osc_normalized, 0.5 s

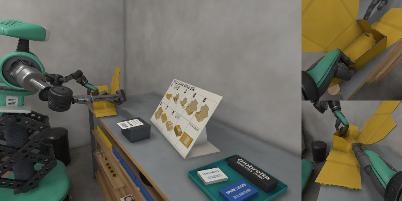R 512 -247 803, -20 37 -91, 42 87 26, 30, tips 55 104 74, 29 146 92, 4 153 103, -17 142 101, -40 123 85. L 479 10 817, 0 0 -100, -94 33 0, 0, tips 19 -35 123, 20 -47 124, 5 -46 122, -12 -45 120, -27 -49 109. Base. Camera 114 -1310 1224, 54 79 -29, 83 -56 4

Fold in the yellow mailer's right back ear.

[-0.044, 0.124, 0.023, 0.046, 0.137, -0.137, 0.37, 0.000, 0.000, 0.000, -0.015, -0.009, 0.024, 0.000, 0.000, 0.000, 0.000, 0.000, 0.000, 0.000, 0.000, 0.000, -0.001, -0.002, 0.001, 0.000, 0.000, 0.000, 1.00, 0.000, 0.000, 0.000, 0.000, 0.000, 0.000, 0.000, 0.000, 0.000, 0.000, 0.000, 0.000, 0.000, 0.000, 0.000, 0.000, 0.000, 0.000]
